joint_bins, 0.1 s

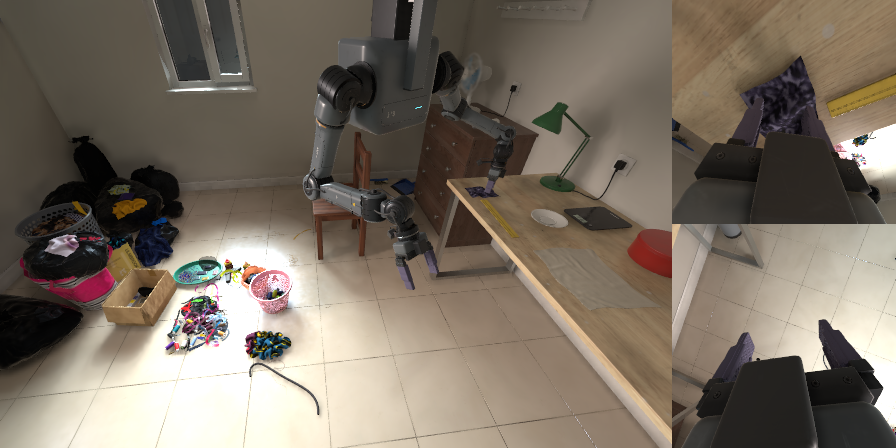R joints -16 8 0 123 -16 -71 21, 445 -249 983, 57 0 -82, 0 -100 0, 94. L joints -33 48 30 70 -67 -28 59, 163 666 837, 0 0 -100, 30 -95 0, 56. Torso joints 577. Base. Camera 764 -789 1607, -65 47 -60, 59 81 0

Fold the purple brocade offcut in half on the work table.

128 128 128 128 128 128 128 255 131 128 125 124 131 129 125 152 128 128 128 128
